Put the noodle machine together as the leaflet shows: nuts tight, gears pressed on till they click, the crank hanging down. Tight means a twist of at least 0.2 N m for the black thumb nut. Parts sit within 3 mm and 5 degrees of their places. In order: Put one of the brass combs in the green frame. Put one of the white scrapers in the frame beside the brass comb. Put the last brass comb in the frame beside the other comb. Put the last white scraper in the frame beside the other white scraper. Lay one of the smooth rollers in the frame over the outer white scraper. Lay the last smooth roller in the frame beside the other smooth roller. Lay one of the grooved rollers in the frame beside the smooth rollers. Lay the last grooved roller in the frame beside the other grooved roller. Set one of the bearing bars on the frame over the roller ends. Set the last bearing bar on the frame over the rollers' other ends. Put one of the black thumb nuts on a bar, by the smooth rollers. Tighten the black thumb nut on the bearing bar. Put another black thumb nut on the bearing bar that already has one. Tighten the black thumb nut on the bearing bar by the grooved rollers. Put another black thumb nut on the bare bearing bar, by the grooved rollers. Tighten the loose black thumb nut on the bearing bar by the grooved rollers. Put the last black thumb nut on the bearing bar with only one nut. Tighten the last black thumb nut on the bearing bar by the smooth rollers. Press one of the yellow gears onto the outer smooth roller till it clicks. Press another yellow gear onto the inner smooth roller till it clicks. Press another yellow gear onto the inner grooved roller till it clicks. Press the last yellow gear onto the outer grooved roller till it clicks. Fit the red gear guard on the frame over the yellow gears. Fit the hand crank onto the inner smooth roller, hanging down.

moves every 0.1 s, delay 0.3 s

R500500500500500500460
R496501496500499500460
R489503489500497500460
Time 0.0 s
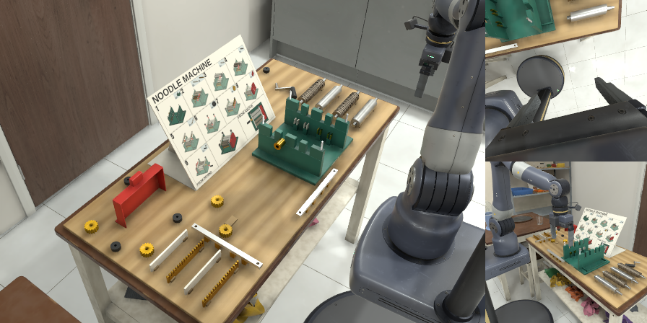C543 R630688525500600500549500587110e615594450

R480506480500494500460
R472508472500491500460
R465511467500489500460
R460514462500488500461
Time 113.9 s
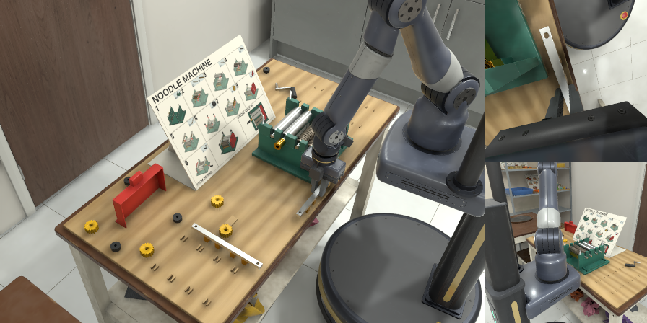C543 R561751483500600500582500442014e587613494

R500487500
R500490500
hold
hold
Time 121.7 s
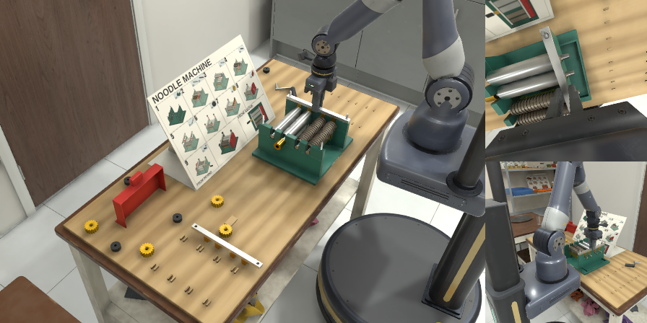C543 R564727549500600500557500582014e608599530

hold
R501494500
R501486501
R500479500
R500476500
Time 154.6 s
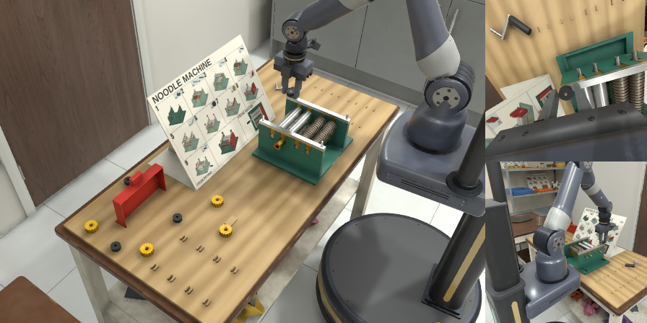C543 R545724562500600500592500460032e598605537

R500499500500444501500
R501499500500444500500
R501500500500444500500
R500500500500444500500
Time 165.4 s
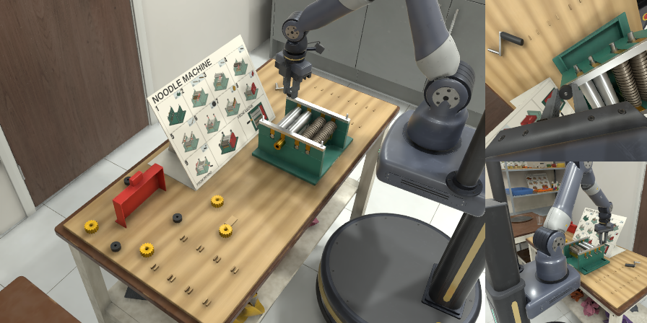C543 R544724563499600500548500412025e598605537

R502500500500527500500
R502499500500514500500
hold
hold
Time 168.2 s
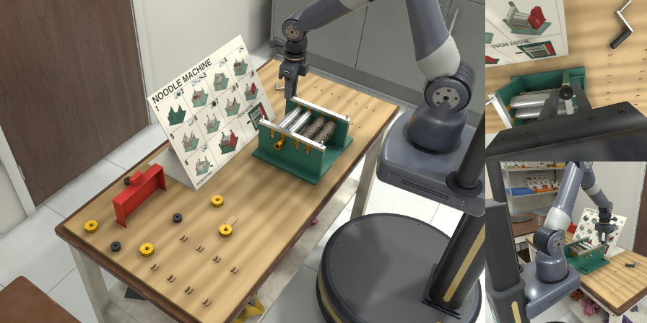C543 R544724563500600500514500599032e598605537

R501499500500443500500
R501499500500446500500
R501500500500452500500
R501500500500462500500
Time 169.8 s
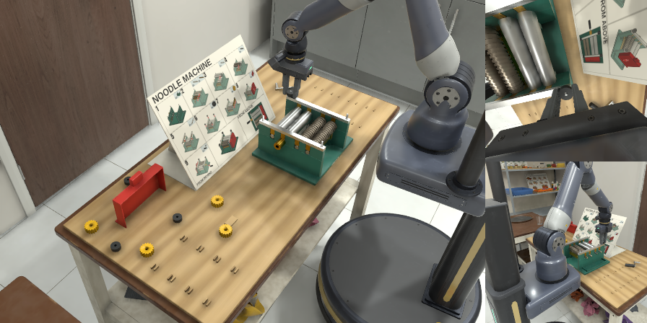C543 R544724563500600500427500569025e598605537

R500499500500554500500
R501499500500554500500
R501499500500554500500
R501499500500553500500
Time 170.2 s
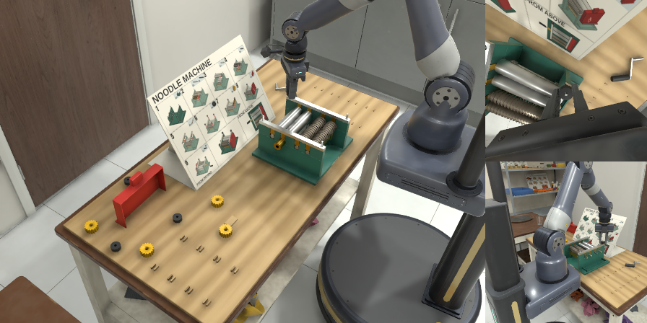C543 R544724563500600500500500600025e598605537

R501499500500553500500
R501499500500554500500
R501499500500554500500
R501499500500553500500
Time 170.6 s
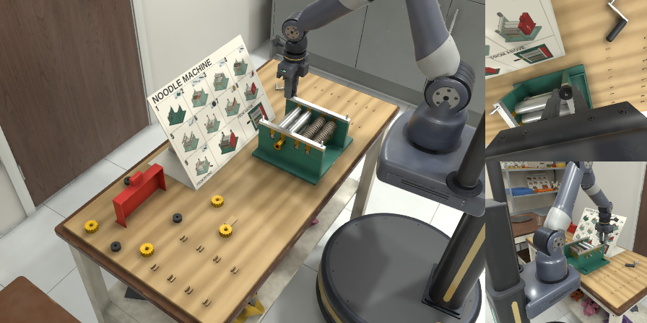C543 R545724563500600500579500562025e598605537

R501499500500553500500
R501499500500549500500
R501499500500546500500
R501499500500542500500
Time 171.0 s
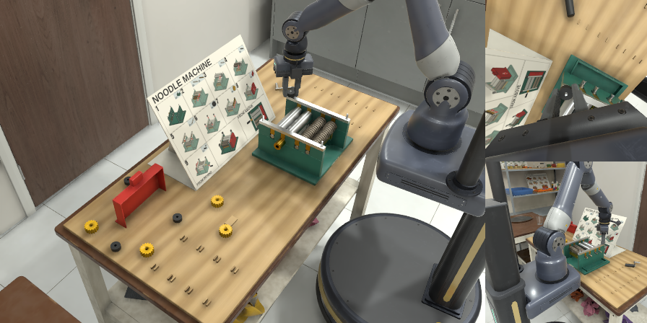C543 R545724563500600500600500496025e598605537

R501500500500538500500
R501500500500534500500
R501500500500531500500
R501499500500527500500
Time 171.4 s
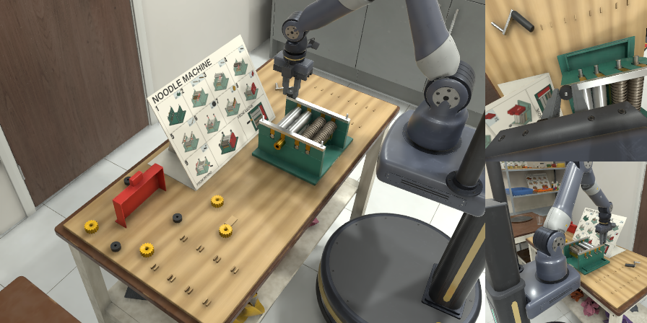C543 R544724563500600500576500436024e598605537

R501499500500523500500
R501499500500519500500
R501499500500515500500
R501499500500510500500
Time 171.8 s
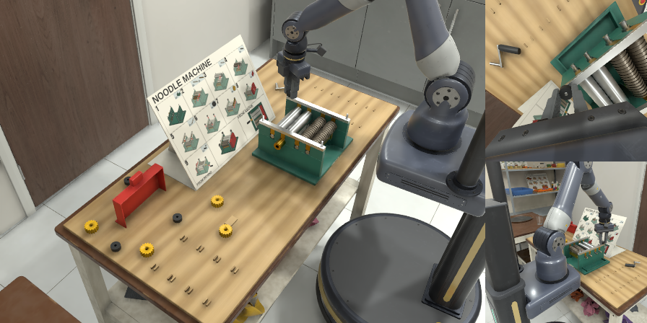C543 R544724563500600500544500410024e598605537

hold
hold
R501499500500502501514
R501500500500501501511
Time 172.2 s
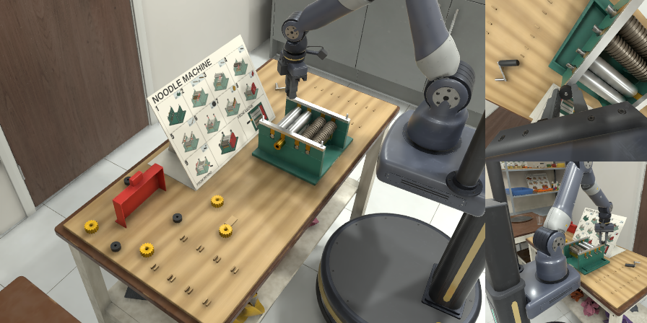C543 R544724563500600500529500404024e598605537

R501500500500501500500
hold
R500497500
R500489500
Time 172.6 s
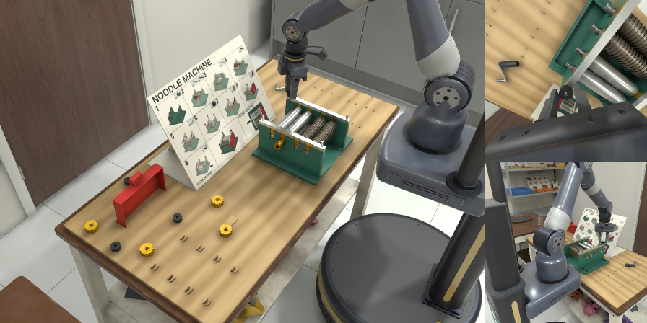C543 R545724563499600500528500404035e598605537

R500481501
R496482504
R490487509
R480493515
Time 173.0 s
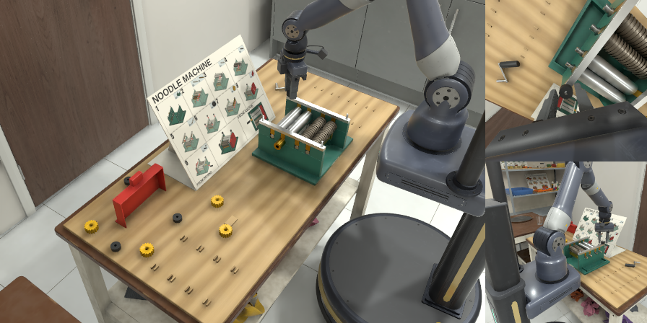C543 R544721563500600500527500404035e600604536

R472496520500500500509
R474499519
R480500515
R490500509
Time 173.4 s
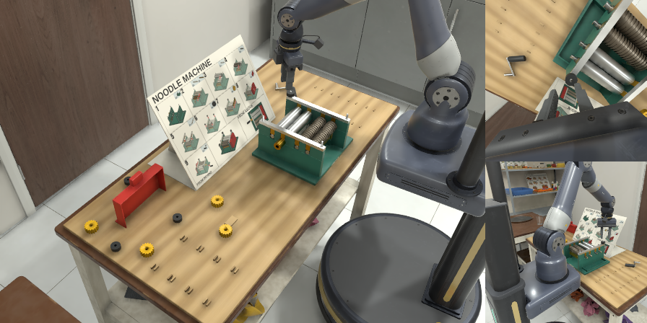C543 R538716567500600500527500404035e597607539

hold
hold
hold
hold
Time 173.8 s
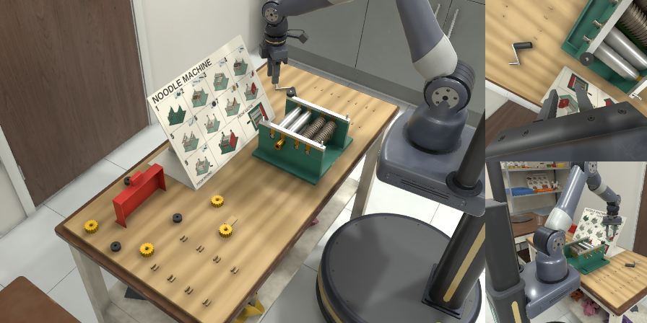C543 R530717573500600500527500404044e593610541

hold
B500502500
B501508500
B502517500
B503526500
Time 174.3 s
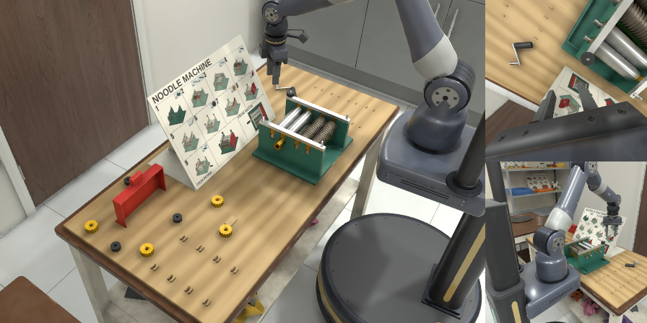C543 R530717573500600500527500404044e593610541

B504534500
B506542500
B507549501
B507555501
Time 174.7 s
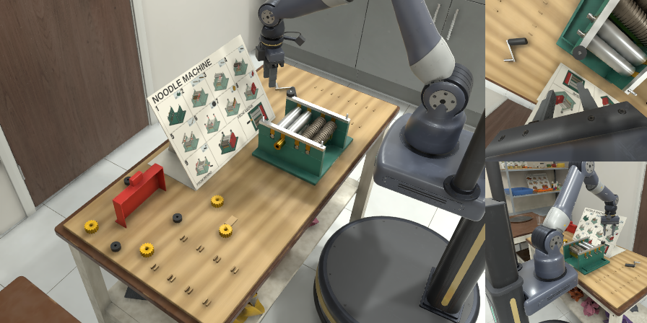C543 R526717566500600500527500404044e586610532

B507559500
B508563500
B508567500
B508568500
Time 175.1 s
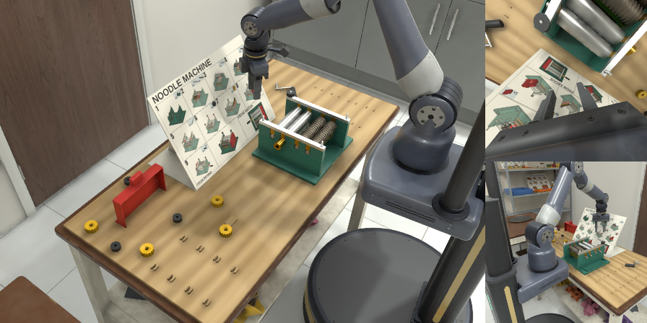C543 R512717548500600500527500404044e572610514

B509569501
B509569501
B508566500
B508563500
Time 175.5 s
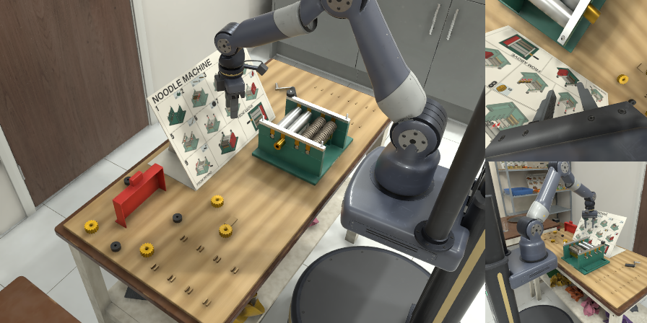C543 R495717524500600500527500404044e554610489

B508559501
B507554500
B506548500
B505541500
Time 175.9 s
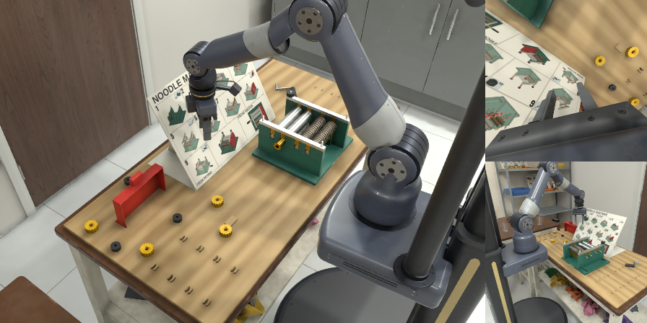C543 R477717501500600500528500404044e538610467

B504533500
B503524500
B502515501
hold
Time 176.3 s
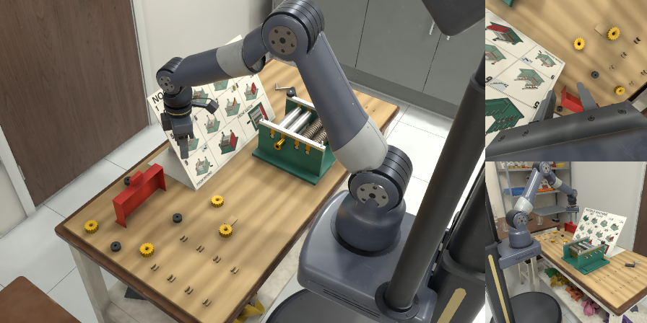C543 R465717485500600500528500404044e527610452

hold
hold
hold
hold
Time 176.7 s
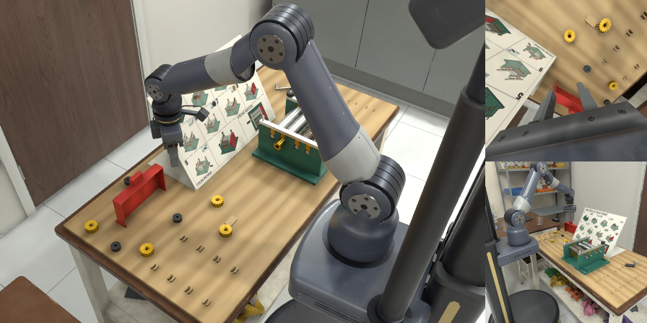C543 R462717480500600500528500404044e525610449

hold
R493502503500498500500
R484506507500496500500
R475511511500493500500
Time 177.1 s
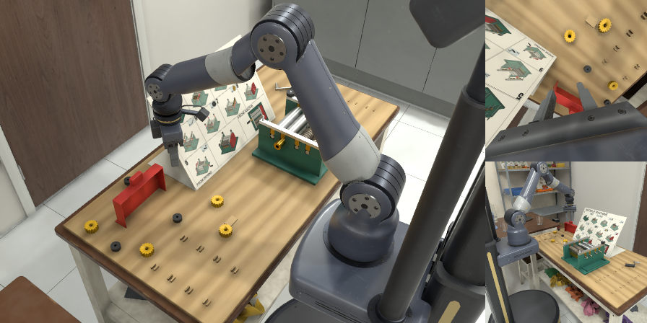C543 R462717480500600500528500404044e525610449

R467513514500491500500
R459515517500489500500
R453517520500487501500
R455520519500488501500
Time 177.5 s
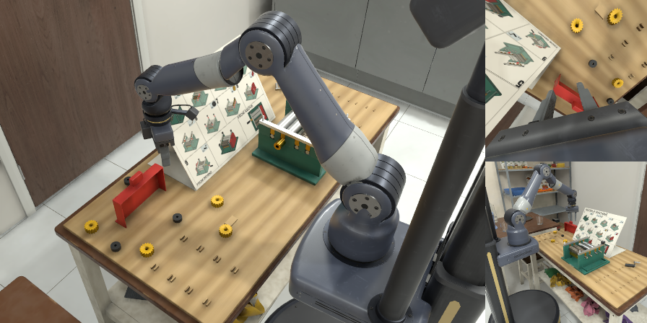C543 R452721485500600500537500407044e516618452

R459522515500489501500
R467524512500489501500
R476525510501491501500
R485525507501493501500
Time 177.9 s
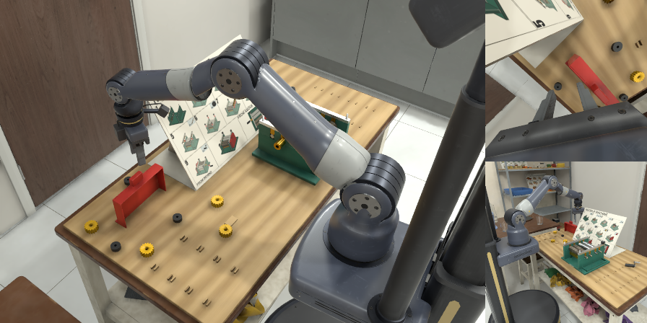C543 R432730493500600500553499415044e502639459

R492523504500495500500
R498518502500497500500
R501511500500498501500
R502505499
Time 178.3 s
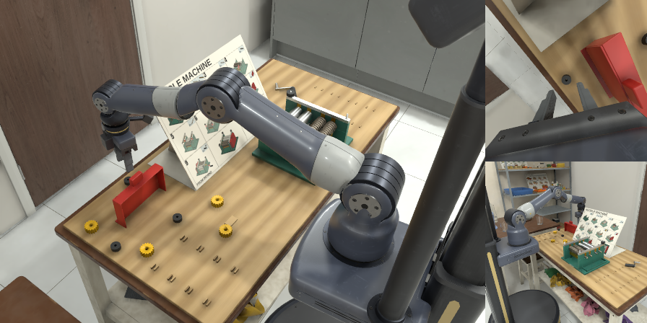C543 R424741496500600500562500422044e496655461

R501501500
hold
hold
R502506499
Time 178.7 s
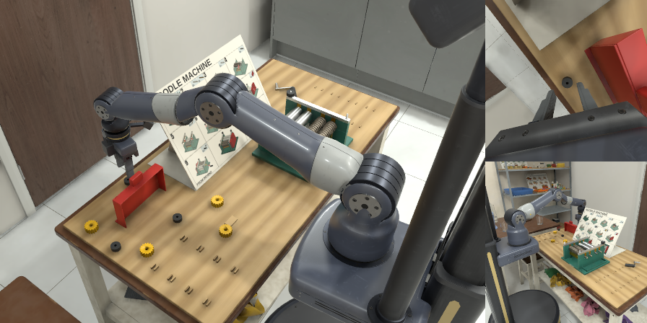C543 R424744496500600500564500423044e496656462

R502514498
R502520499
R503521500
R502518500
R502512500
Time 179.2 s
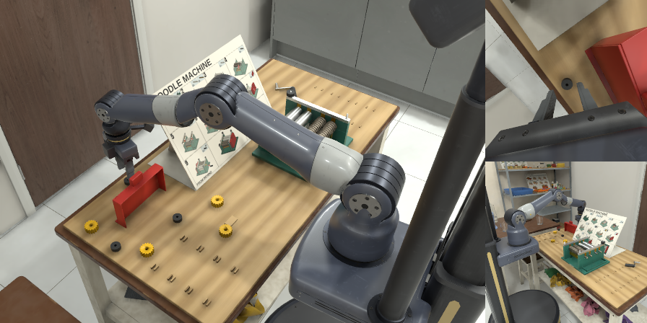C543 R424748496500600500564500423044e495659462

R501505501
hold
hold
R501499500500500500460
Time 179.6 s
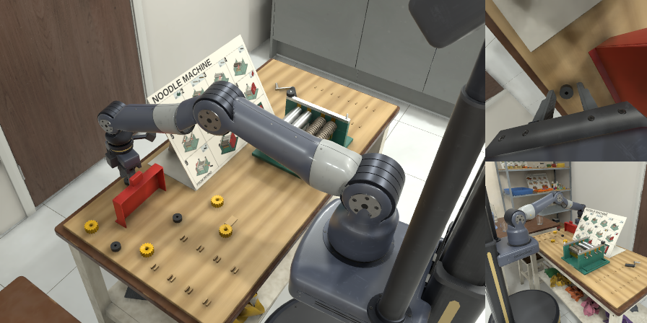C543 R425755496500600500564500423044e495662462

R501499499500500500460
R501499499500500500461
hold
hold
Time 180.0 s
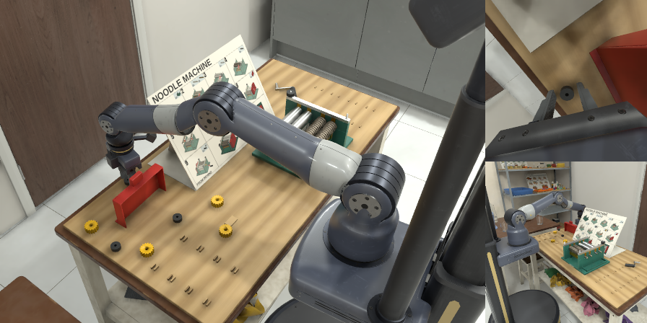C543 R425755496500600500564500423035e495662462

hold
R501498500
R501493500
R501488500
R501486500
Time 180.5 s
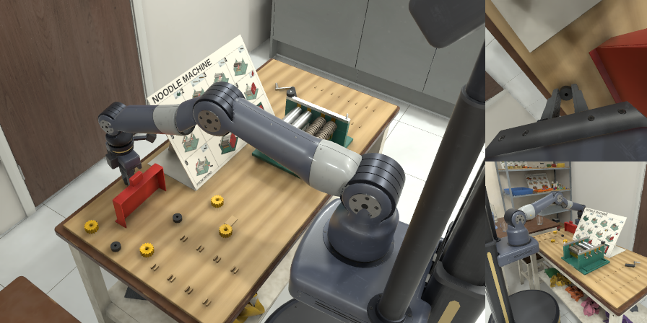C543 R425755496500600500564500423024e495662462

R501487500
R501492500
hold
hold
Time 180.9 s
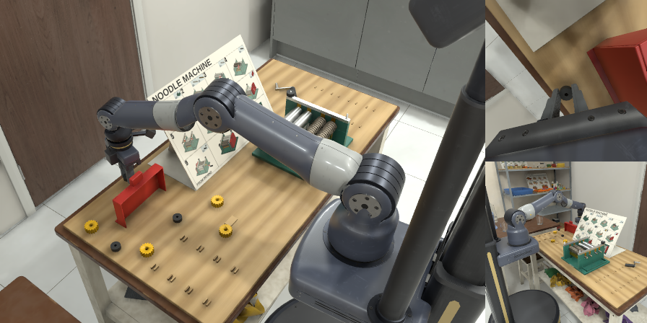C543 R425750496500600500564500423024e495659462

R501490500500498500500
R501479500500495500500
R501466500500492500500
R502457500500489500500
R508450500500485500500
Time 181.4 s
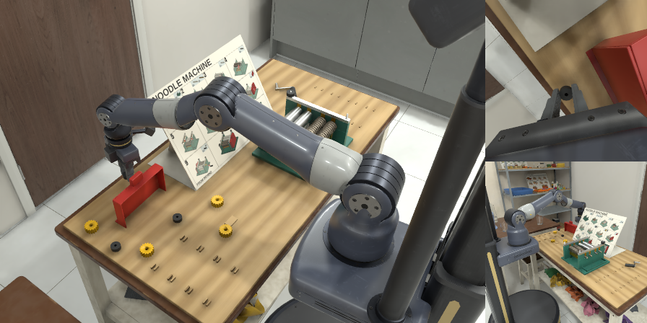C543 R425747496500600500565500424024e496656462

R518450499500482500500
R530459497500481500500
R541470496500481500500
R551483496500481499500
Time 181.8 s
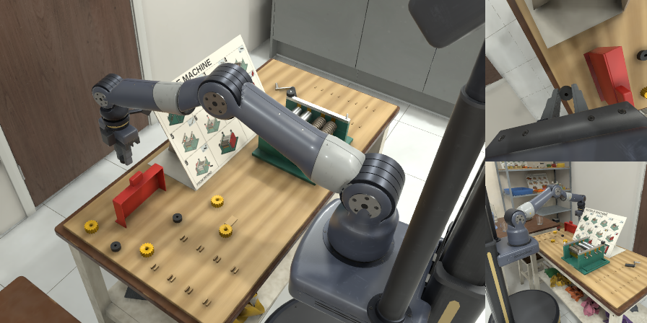C543 R427728496500600500579500438024e501642460

R557492496500482499500
R560496496500482500500
R561497496500481500500
R560499499500481499500
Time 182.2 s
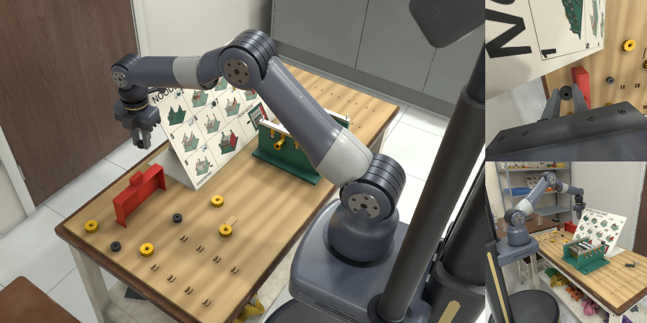C543 R446718494500600500593500463024e515621456

R561500503499481499500
R560501509499481499500
R559501514500481499500
R557501519500482499500
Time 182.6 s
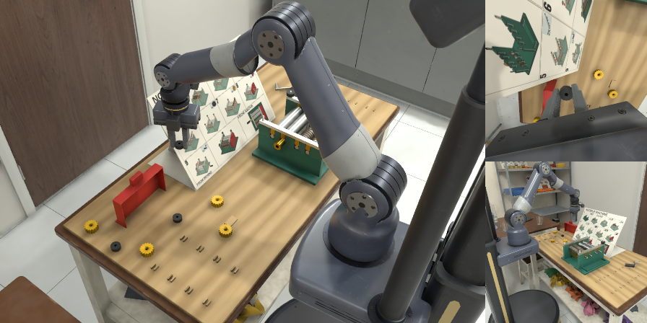C543 R472717493499600500600501491024e531608454

R557500522500482500500
R556500523500481500500
R556500523501481499500
R556501524501481499500
